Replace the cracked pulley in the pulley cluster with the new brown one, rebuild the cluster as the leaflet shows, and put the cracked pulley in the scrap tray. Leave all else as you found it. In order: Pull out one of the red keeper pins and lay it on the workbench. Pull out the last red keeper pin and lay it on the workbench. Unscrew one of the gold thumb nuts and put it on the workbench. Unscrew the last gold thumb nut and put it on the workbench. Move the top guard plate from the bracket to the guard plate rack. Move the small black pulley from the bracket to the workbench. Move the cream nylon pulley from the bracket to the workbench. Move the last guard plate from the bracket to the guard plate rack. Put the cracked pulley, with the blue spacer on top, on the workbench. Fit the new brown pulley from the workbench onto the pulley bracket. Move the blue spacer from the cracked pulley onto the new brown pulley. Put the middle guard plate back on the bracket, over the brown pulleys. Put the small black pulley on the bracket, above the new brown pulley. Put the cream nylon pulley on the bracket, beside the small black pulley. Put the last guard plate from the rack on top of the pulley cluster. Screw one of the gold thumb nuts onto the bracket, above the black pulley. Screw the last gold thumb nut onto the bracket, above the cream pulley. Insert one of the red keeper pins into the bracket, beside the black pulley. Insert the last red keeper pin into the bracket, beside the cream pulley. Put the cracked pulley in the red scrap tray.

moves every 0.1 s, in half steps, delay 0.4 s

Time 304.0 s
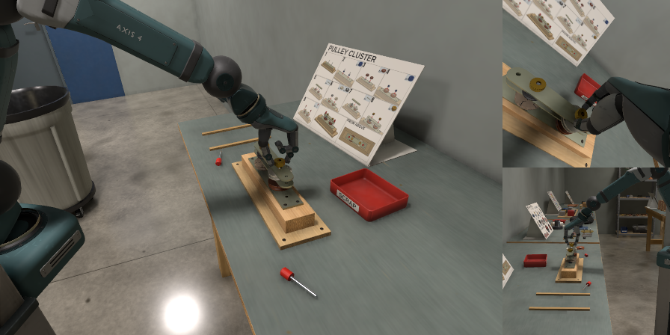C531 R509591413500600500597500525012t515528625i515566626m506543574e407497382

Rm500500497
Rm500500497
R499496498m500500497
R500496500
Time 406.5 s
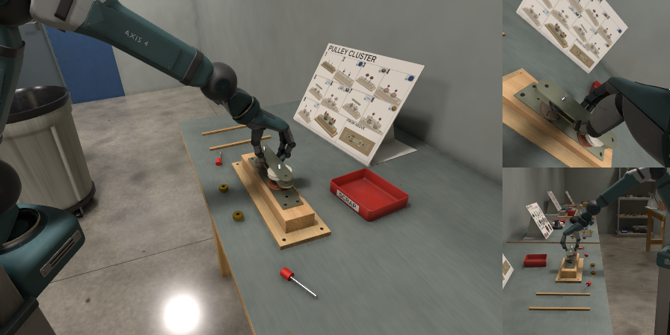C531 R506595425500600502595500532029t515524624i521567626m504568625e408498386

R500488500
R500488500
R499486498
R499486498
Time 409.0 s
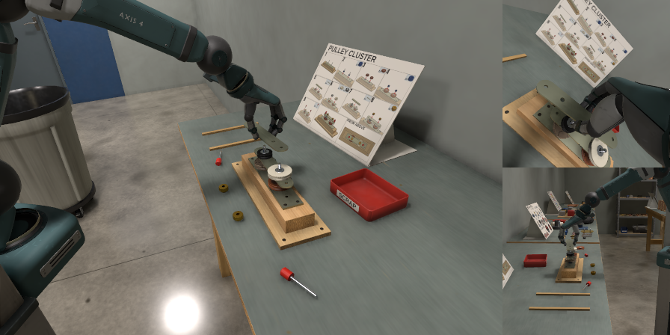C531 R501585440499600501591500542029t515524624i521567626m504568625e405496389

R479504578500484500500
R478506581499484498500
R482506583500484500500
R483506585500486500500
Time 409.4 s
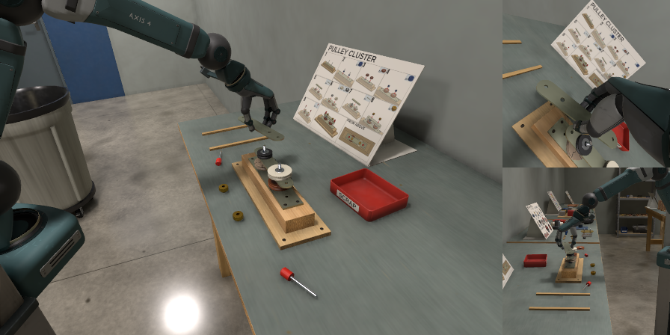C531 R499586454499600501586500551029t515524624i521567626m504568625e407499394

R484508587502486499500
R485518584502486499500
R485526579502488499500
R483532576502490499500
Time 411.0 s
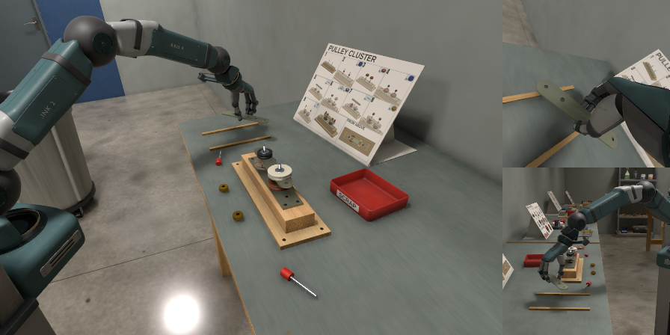C531 R487603516500600500564500577029t515524624i521567626m504568625e417524426

R500538500
R497520499
hold
hold
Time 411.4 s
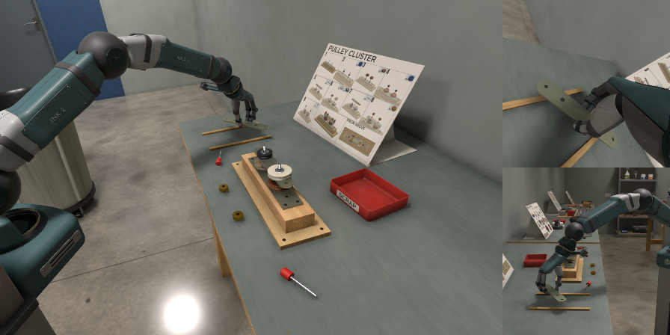C531 R486613521499600500563501578029t515524624i521567626m504568625e419532431

hold
R500500500
R502502499
R502504499
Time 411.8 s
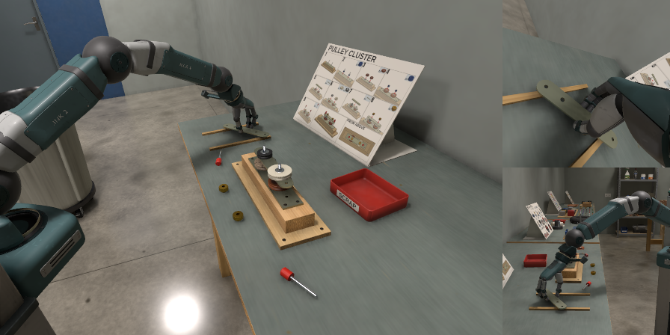C531 R486618521500600500563500578029t515524624i521567626m504568625e419534432

R502504499
R500504500
R499504498
R499504498
R500504500
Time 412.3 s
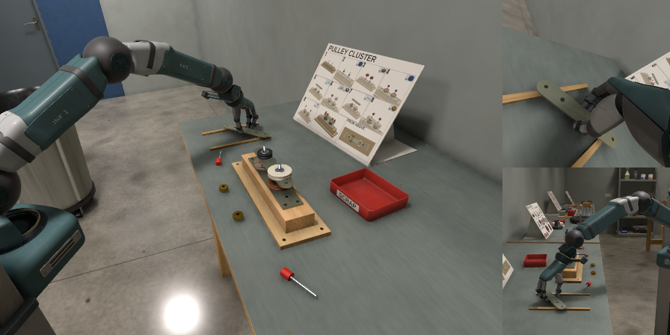C531 R486618521500600500563500578029t515524624i521567626m504568625e420534432

hold
R500504500
R498504501t504521494i500485495
R498504501
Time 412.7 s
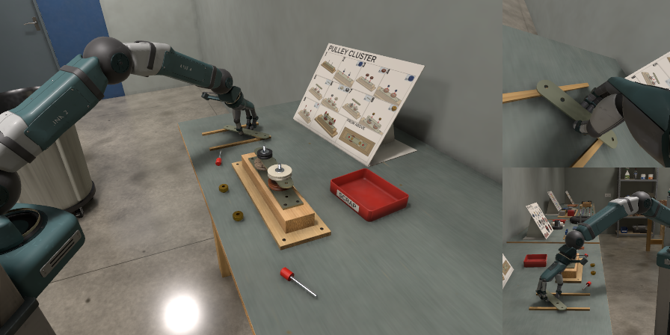C531 R486619521500600500563500578029t515524624i521567626m504568625e420534432

R500504500
hold
R500506500
R500500500
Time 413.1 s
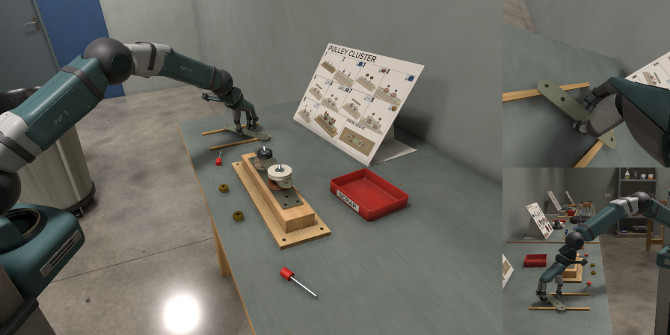C531 R486620521500600500563500578028t515524624i521567625m504568625e420535432

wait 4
Rt501521494i499486496m500495499
Rt501513497i499491498m500497499
Rt500502500i500498500m500499500
Rt500498500i500502500m500502500
Rt500496500i500503500m500504500
Rt500493500i500509500m500508500
Rt500491500i500511500m500510500
Rt500494500i500508500m500507500
Rt500498500
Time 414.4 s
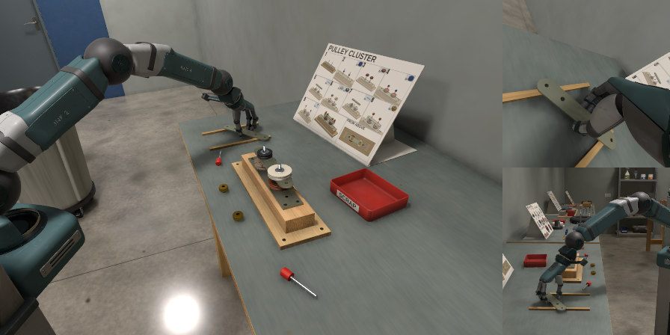C531 R486620521500600500563500578032t516522624i521569626m504569625e420535432

hold
hold
hold
hold
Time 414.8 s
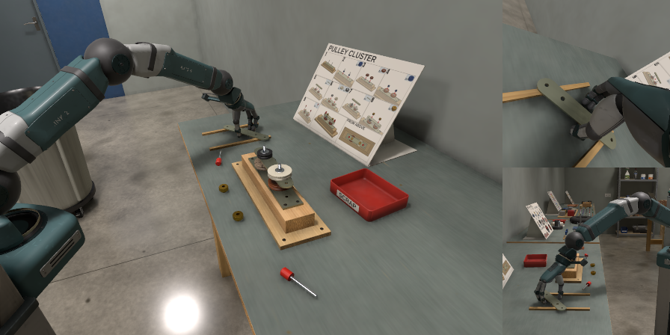C531 R486620521500600500563500578050t516514624i521579626m504579625e420535432

R500480500t499497500i500503500m500503500
R499458498
R501442497
R502442495t500499500
R503446480500502500500
R505450463500504500500
R508456445500506500500
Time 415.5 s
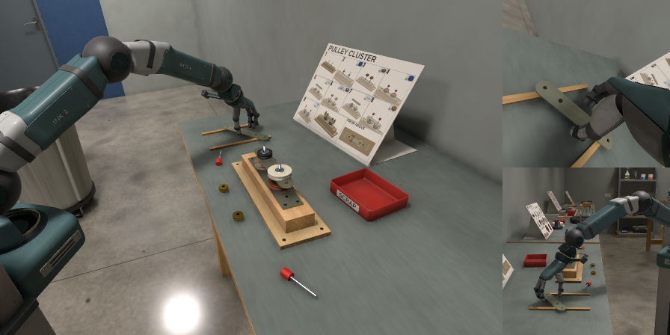C531 R486616521500600500563500578054t515512625i521581626m504581625e419533432

R511462437500508500500
R511464430500508500500
R513462424500510500500
R512460423498510501500
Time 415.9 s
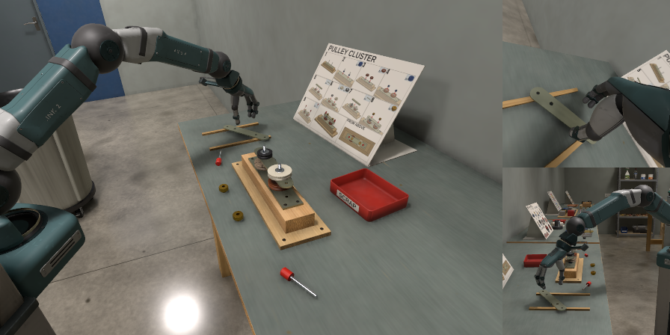C531 R487605517500600500564500577056t515511625i521582626m504582625e417526428

R513460424498510501500
R513462424498510501500
R513462420500512500500
R513464417500512500500
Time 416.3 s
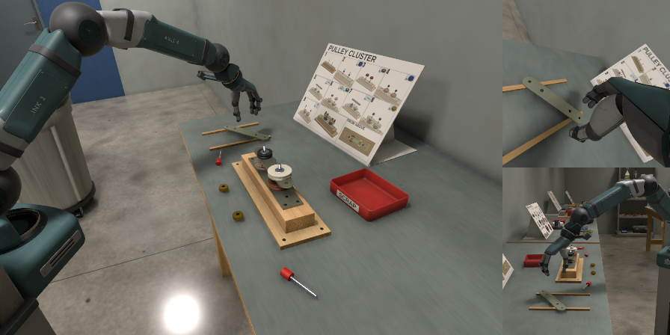C531 R489597503501600501568499573056t515511625i521582626m504582625e415515418

R514466414498512501500
R518476412498514501500
R518486412498514501500
R518492412498514501500
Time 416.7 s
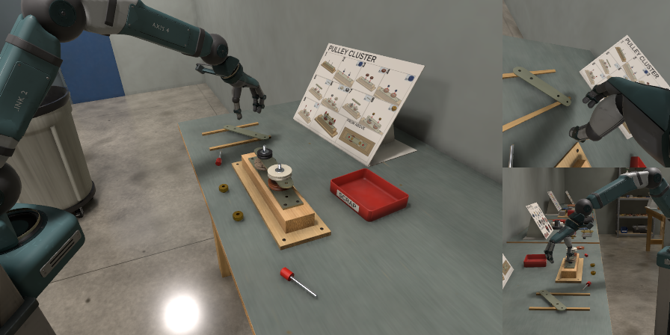C531 R491589488500600501574499567056t515511625i521582626m504582625e411507409

R516494413498514501500
R518498417500514500500
R518500421500514500500
R519498428500514500500
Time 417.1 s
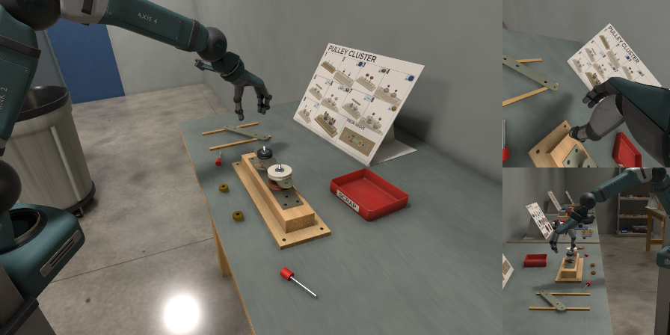C531 R494584470500600501580499560056t515511625i521582626m504582625e407501400

R519498432498512501500
R518498433498512501500
R516504438500512500500
R510520456
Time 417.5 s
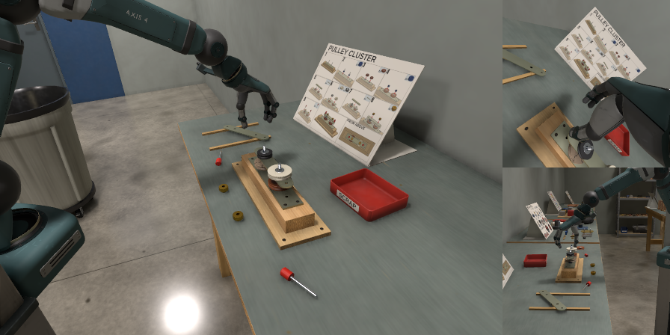C531 R498583453500600501586499551056t515511625i521582626m504582625e405497393

R504534475
R503528489498500501500
hold
R499502498500500500500
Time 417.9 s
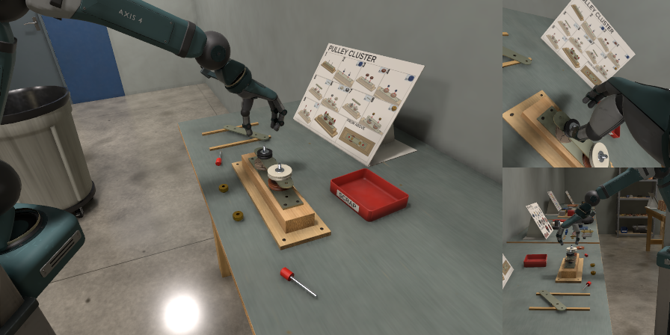C531 R501583440500600501590500543056t515511625i521582626m504582625e404496389

hold
R500500500
Rt500499500i500501500m500501500
R500506500
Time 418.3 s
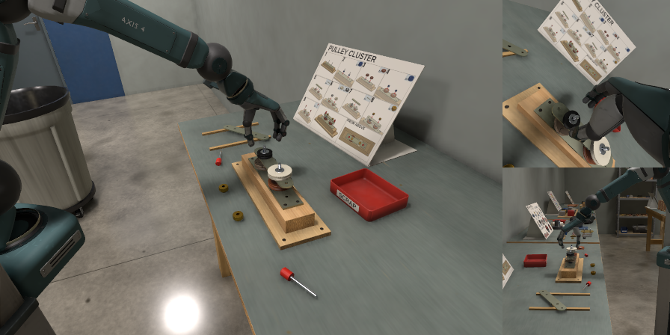C531 R502588437500600500591500542056t515511625i521582626m504582625e405497388

R501514502
R503522501m500501500
R502526499
R499526498
R497524499
